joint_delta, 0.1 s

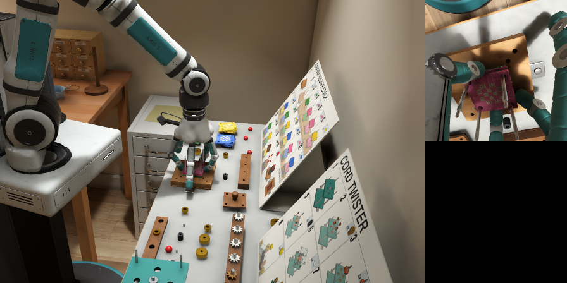R joints -33 7 129 0 44 -1, 388 213 35, 0 0 -100, 83 55 0, 52, tips 0 -35 146, 89 -29 145, 20 25 146, -21 29 147, -96 -31 142. Torso joints 539. Base. Camera 748 -686 658, -28 82 -49, 94 34 3

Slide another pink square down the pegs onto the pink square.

R501500501502499498499t500499500i500500500m500500499r500500499l500500500 B500500500
